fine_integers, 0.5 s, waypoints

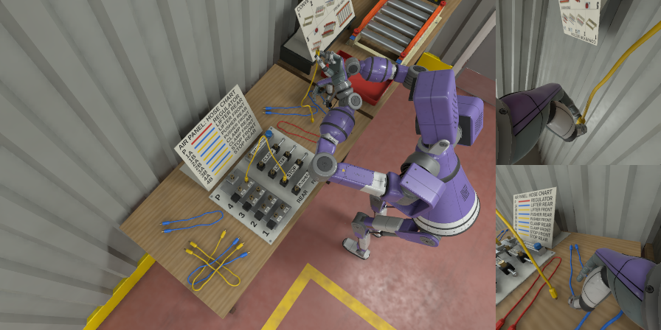R 604 -124 911, -23 59 -78, 96 26 -9, 18, tips 15 23 124, 15 70 125, 6 43 74, -10 40 66. L 611 -3 1335, 76 28 59, -35 94 0, 2, tips 17 -35 124, 17 -58 126, 7 -45 63, -10 -43 56. Base. Camera 210 895 2370, 28 -32 -90, -78 -62 -2
60370,-12392,91102,-15589,-19726,-4463,1835,1528,2347,12423,1486,7034,12513,625,4330,7380,-987,4019,6585,61070,-341,133468,-1661,9272,3283,169,1679,-3479,12367,1672,-5814,12574,665,-4484,6272,-987,-4290,5562,0,0,0

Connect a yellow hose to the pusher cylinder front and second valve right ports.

58369,-4760,85600,-16259,-19665,-2873,1839,1514,2306,12419,1543,6944,12590,618,4355,7368,-985,4019,6595,61068,-338,133484,-1657,9269,3279,0,1938,-5960,11285,2088,-3172,11344,661,-4484,6261,-983,-4212,5638,17,20,1
